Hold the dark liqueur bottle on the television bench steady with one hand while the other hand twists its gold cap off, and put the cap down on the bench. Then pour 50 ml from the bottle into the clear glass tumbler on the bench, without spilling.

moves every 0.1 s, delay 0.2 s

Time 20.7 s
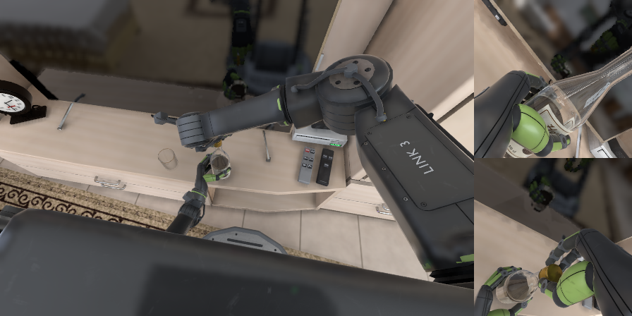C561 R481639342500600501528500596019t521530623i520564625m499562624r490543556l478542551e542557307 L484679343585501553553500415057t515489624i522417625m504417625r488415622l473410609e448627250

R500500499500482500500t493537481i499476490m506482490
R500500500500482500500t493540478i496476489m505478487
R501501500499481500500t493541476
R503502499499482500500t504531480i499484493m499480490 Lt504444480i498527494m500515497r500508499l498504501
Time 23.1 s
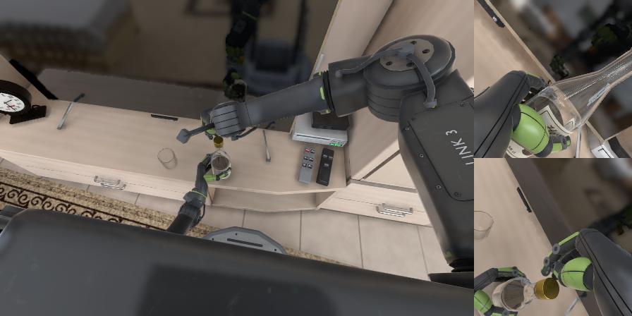C561 R479637345500600501458499591000t516561618i525547620m504550621r490541556l479541551e555552309 L485679343585502553553502415057t516490624i521418625m504418625r487417621l471411609e448627249

R500495501t496485506i501502501m500505503r500501502l500500502e505502500 Le500499498
R501493499r500500503l501499503e505501500
R501492498i501501501r500499503l501499503e507500499 Le500498499
R501495497t495486504m500505502r500499502e507503499 Lm501515497r501508499l501501500
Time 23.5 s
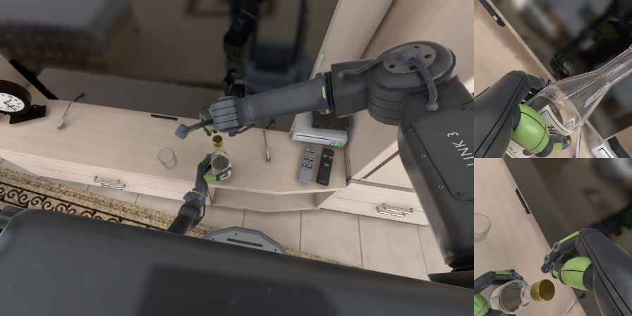C561 R479634346500600501458499591000t516559621i526549622m505551622r490542558l478541552e557554308 L485679343585501553553502415057t516490624i521418625m504418625r487417621l471411609e449627249

R501496497i501502501e506503499
Rr500500501l500500501
Ri502502501
L501500500
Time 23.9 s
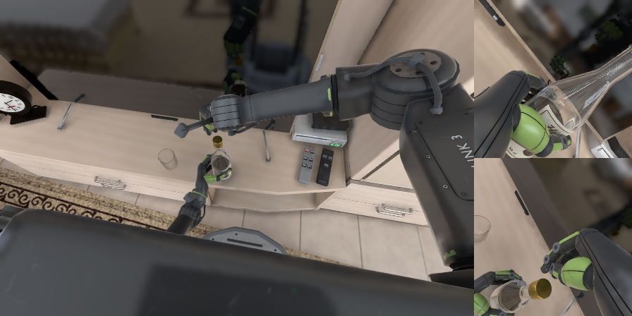C562 R484635343500600501458499591000t516558620i526549622m505551622r490541560l479540554e564559306 L490682341585501553553502415057t516490624i521418625m504418625r487417621l472411609e454629248

hold
Ri501500500m499506503
R500500499500501500500t495480506i502505501m499511503r500500501l500500501 Lt503445480
R500500499500502500500t495468507i503519503m498522504r500499503l500500502e503506499
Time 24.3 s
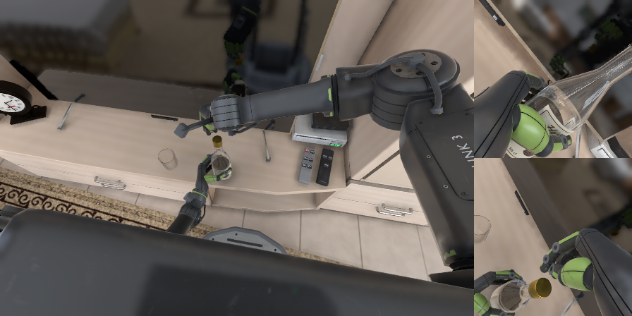C562 R484635343500600501458499591000t516557621i527550622m504551622r490541560l478540555e564559306 L490682341585501553553502415057t516490624i521418625m504418625r487417621l472411609e454629248

R500500500500504500500t496466505i502528502m499526503r500498504e502508499
R501501499500505500500t499472500i500524500m501520500l500500502e500509499
R500500499500507500500m502510499r500500502l500500502e500512498
R501501499500509500500t501492498i498504500m502503500r500500502e500516497
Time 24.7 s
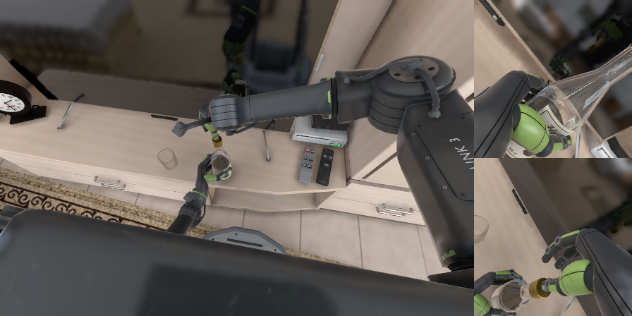C562 R484635343500600501463499593039t512522627i530575624m503577625r490540564l478540557e564561306 L490681341585501553553502415057t516490624i521418625m504418625r487417621l472411609e454629248

R501501500501511500500i497501501e497517497
R501501500501513500500t502500499i496500501r500500501e496518496 Lt502445480l502501500
R500501499500514501500m501499500l501499501e493518496
R500500499500514500500i498499500e492519495
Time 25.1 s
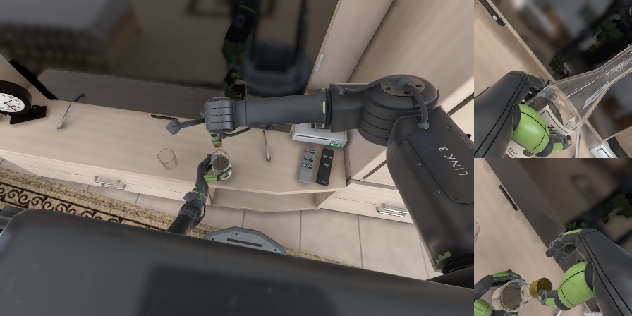C562 R484635343500600501478499598050t513515625i526579625m505580625r490540566l478540558e563570304 L490681341585501553553502415057t516490624i521418625m504418625r487417621l472411609e454629248

R500500499500514500500t501500500e491520494
R500501499500514500500e489517494
R500501499500514500500t501500500i499499501m500499500
R501501499500513500500
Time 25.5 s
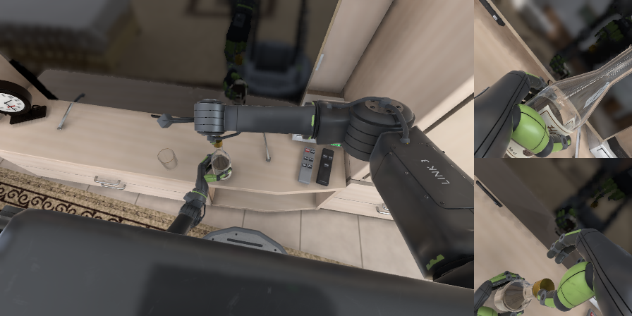C562 R484635343499600500499500600049t514515625i524579625m506579625r490540566l479539559e560578302 L490681341585501553553502415057t516490624i521418625m504418625r487417621l472411609e454629248

R502501499500513500500
R502500497500514500500
R503499496500514500500
R503499496500514500500
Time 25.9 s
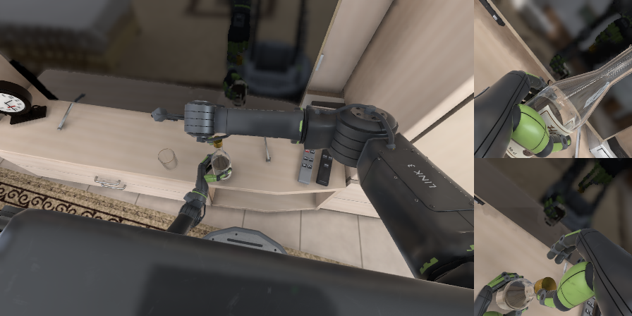C562 R485635343499600500520500598048t515515625i524578626m506578625r490540566l479539559e555580301 L490681341585501553553502415057t516490624i521418625m504418625r487417621l472411609e454629248

R504500496500514500500
R504501496500514500500
R504502497500514500500 Lt501445480
R503503497500514499500
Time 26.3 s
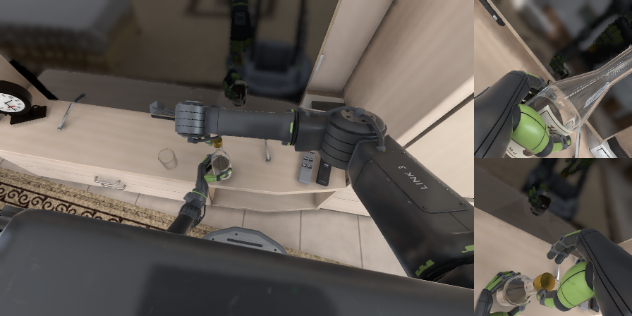C562 R486635342499600500540500592048t515515625i524578626m506578625r490540566l479539559e551581300 L490681341585501553553502415057t516490624i521418625m504418625r487417621l472411609e454629248

R502503497500513499500
R502504497500511500500
R502505497500509500500
R502505498500508500500e494497501
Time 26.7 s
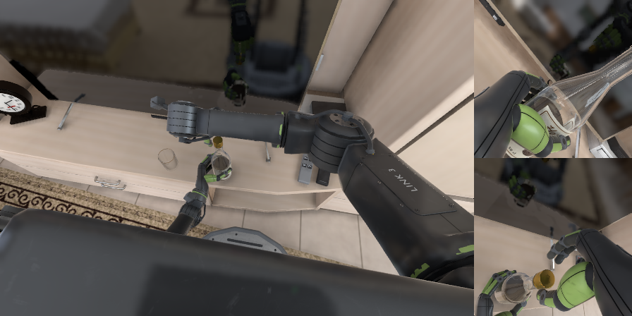C561 R482634342500600500556500583048t515515625i524578626m506578625r490540566l479539559e541580301 L485679343585501553553502415057t515490624i521418625m504418625r487417621l472411609e449627250

R501505499500506500500e495494502
R501506499500504500500e498495501
R501507499e498498500
R502508499500501500500
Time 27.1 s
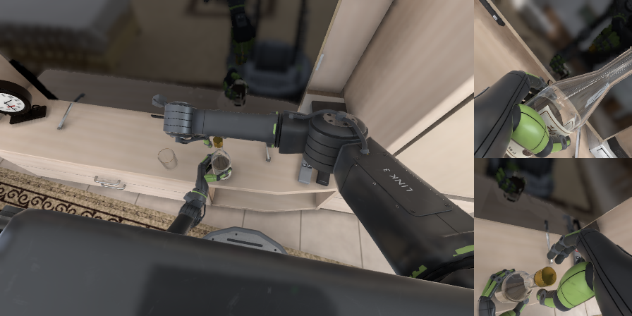C561 R482636342500600500564500577048t515515625i524578626m506578625r490540566l479539559e539579301 L485679343585501553553502415057t515490624i521418625m504418625r487417621l472411609e449627250

R501509499
R501509499
R500507499
R501506500
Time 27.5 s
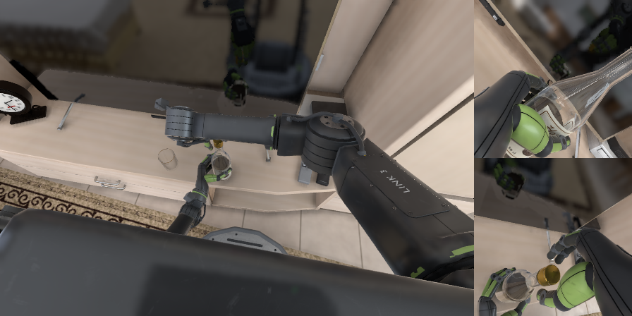C561 R482639342500600500564500577048t515515625i524578626m506578625r490540566l479539559e539580300 L485679343585501553553502415057t515490624i521418625m504418625r487417621l472411609e449627250

R500504500
R500503499
R500502499
hold
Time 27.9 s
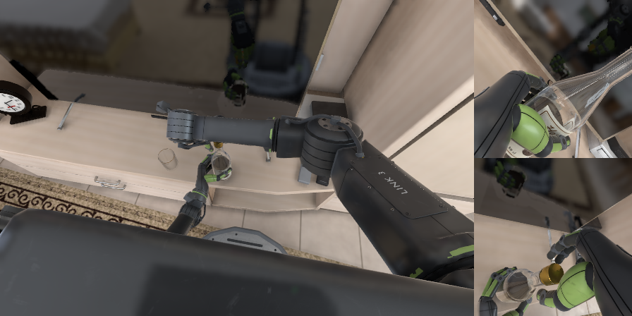C561 R482641342500600500564500576048t515515625i524578626m506578625r490540566l479539559e538581300 L485679343585501553553501415057t515490624i521418625m504418625r487417621l472411609e449627250

hold
Rt500505500i500494500m500495500
hold
Rt500505500i500494500m500495500
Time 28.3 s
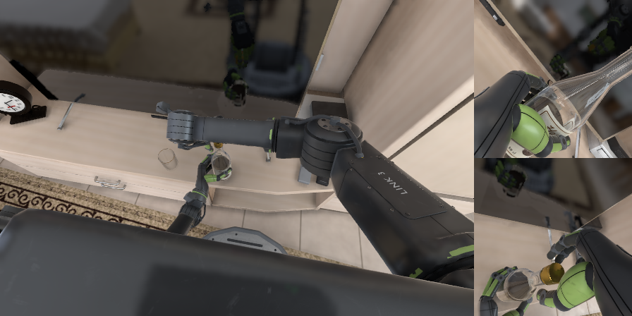C561 R482641342500600500564500577047t515516625i524577626m506577625r490540566l479539559e538581300 L485679343585501553553501415057t515490624i521418625m504418625r487417621l472411609e449627250

Rt500505500i500494500m500495500
Rt500505500i500494500m500495500
Rt500505500i500494500m500495500
Rt500506500i500494500m500495500 Lt503445480m500515497r502508500l500501500
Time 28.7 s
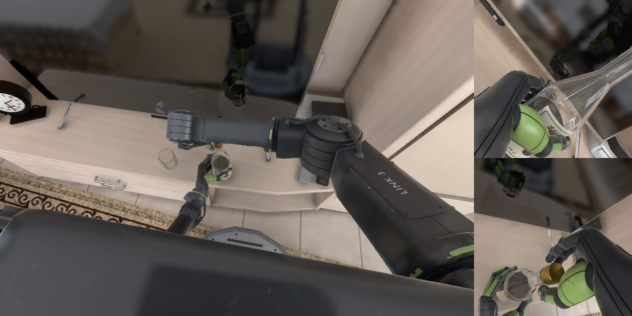C561 R482641342500600500564500577032t515522625i524568626m506570625r490540566l479539559e538581300 L485679343585501553553501415057t515490624i521418625m504418625r487417621l472411609e449627250

Rt500506500i500494500m500495500
Rt500501499i500498499m500495500
Rt502521493i498489496m500492496r500501499l500500499
Rt505540482i497480492m499483491r500500497l500500497
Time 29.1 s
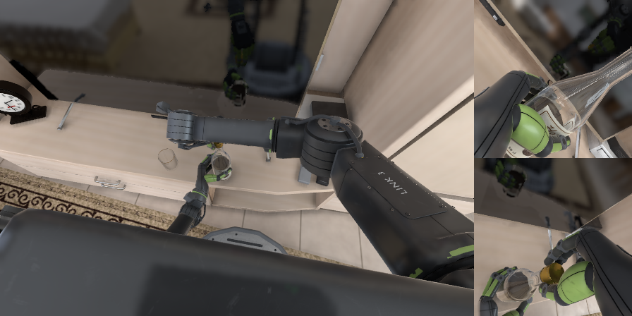C561 R482641342500600500564500577026t515524625i524564626m506566626r490540566l479539559e538581300 L485679343585501553553502415057t515490624i521418625m503418625r488417622l472410609e449627250

Rt507553470i496474488m499477487
Rt507550472i496474488r500500497
Rm500475487r500500497l501501498
Rr500500497l501501498
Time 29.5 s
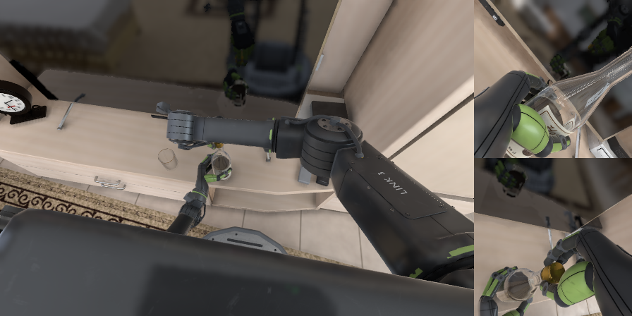C562 R488644340500600500564500577021t515528624i524563625m505566625r490540563l479539556e544583298 L490681341585501553553502415057t515490624i521418625m503418625r488417622l472410609e454629248

Ri497474488r500500497l501501498
Rr500500497l500500498
R501500499500499500500
R501500499500495500500i495476489r500501497l500500498
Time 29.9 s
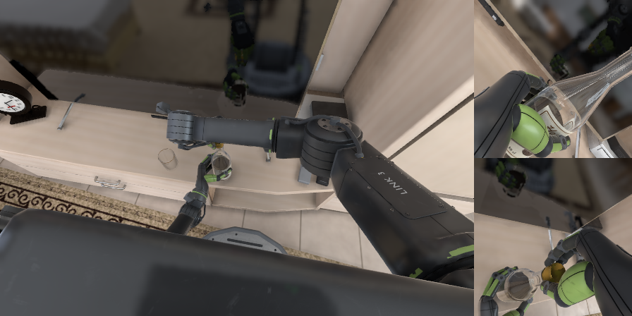C561 R482641342500600500564500577021t515528624i525562625m505566625r490540560l479540554e538581300 L485679343585501553553502415057t515490624i521418625m503418625r488417622l472410609e449627250

R501500499500493500500
R502500499500492500500
R501500499500492500500t506547473i492480491m500473486r499501499l500501499
R501500500500492500500 Lr500507499
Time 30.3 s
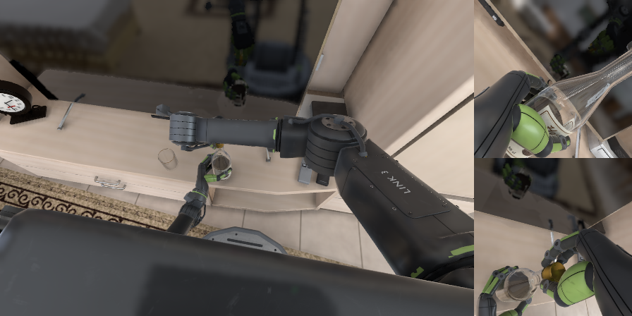C561 R482641341500600500557500582018t516530624i529558624m504567625r491541557l479540552e541580301 L485679343585501553553502415057t515490624i521418625m503418625r488417622l472410609e449627250

R501500500500492501500
R501500499500491501500i493479490r500502499
R501500499500493500500
hold
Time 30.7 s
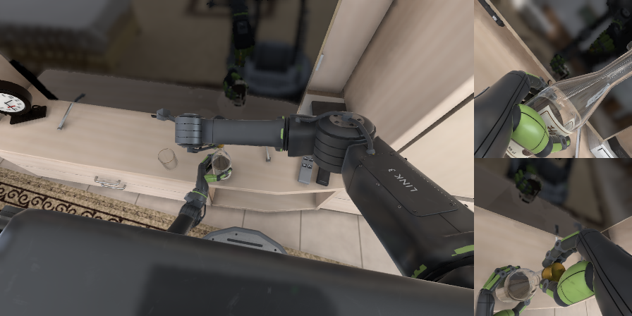C561 R482641341499600500547500588019t518529624i527559624m507567625r490542556l478541551e545579302 L485679343585502553553502415057t515490624i521418625m503418625r487417622l472410609e449627250

hold
hold
hold
hold
